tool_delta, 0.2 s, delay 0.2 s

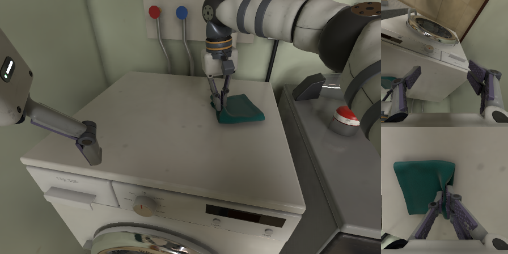R 86 279 507, 11 99 1, -98 11 -15, 6. L -162 156 149, -8 94 33, -97 0 -23, 99. Camera 1166, 0 59 81, 100 0 0

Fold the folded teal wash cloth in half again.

R500500500500500500539 L500500500
